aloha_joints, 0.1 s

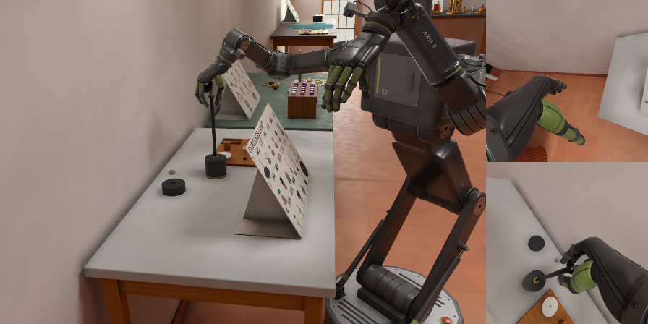R joints 48 70 -23 103 58 -89 36, 490 -452 274, -1 0 -100, 94 -33 -1, 22, tips 15 28 124, 24 65 125, 6 66 125, -10 40 65, -22 39 59. L joints 87 30 -36 89 51 -115 34, 549 215 436, 0 0 -100, -100 0 0, 96, tips 15 12 123, 21 -106 124, 4 -106 125, -13 -107 122, -28 -104 102. Torso joints 424. Base. Camera 1267 873 708, -51 -76 -40, -82 57 -3
[1.516, 0.524, -0.630, 1.554, 0.899, -2.001, 0.585, 1.00, 0.015, 0.012, 0.123, 0.021, -0.106, 0.124, 0.004, -0.106, 0.125, -0.013, -0.107, 0.122, -0.028, -0.104, 0.102, 0.832, 1.224, -0.409, 1.801, 1.011, -1.555, 0.634, 0.23, 0.015, 0.028, 0.124, 0.024, 0.065, 0.125, 0.006, 0.066, 0.125, -0.010, 0.040, 0.065, -0.022, 0.039, 0.059, 0.424, 0.000, 0.000, 0.000]

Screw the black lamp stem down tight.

[1.515, 0.524, -0.631, 1.551, 0.898, -1.999, 0.583, 1.00, 0.015, 0.012, 0.123, 0.021, -0.106, 0.124, 0.004, -0.106, 0.125, -0.013, -0.107, 0.122, -0.028, -0.104, 0.102, 0.784, 1.264, -0.348, 1.677, 1.313, -1.397, 0.100, 0.26, 0.015, 0.026, 0.124, 0.024, 0.066, 0.125, 0.006, 0.066, 0.125, -0.010, 0.040, 0.066, -0.021, 0.039, 0.060, 0.424, 0.000, 0.000, 0.000]
